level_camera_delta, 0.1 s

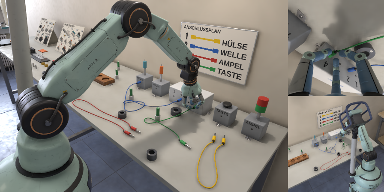R 247 514 894, 23 95 23, -85 8 53, 22, tips 0 -21 147, 13 10 145, -16 10 146. Base. Camera 574, 0 46 89, 100 0 0

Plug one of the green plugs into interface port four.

R493484486500501500513t500498500i515504502m497501500 B500500500
